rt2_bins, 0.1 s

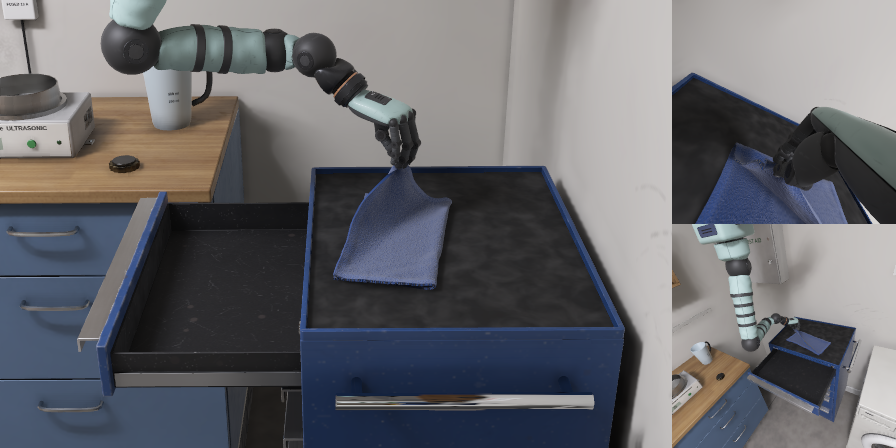R 47 337 1065, 11 23 -97, 40 88 26, 0, tips 14 37 124, 21 50 125, 5 50 125, -11 47 121, -28 49 109. Base. Camera 1622 228 1710, -90 -1 -44, 0 100 -1

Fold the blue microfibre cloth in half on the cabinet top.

0 121 120 121 131 126 138 255 128 128 128 128 128 128 128 128 128 128 128 128 128 128 128 128 128 128
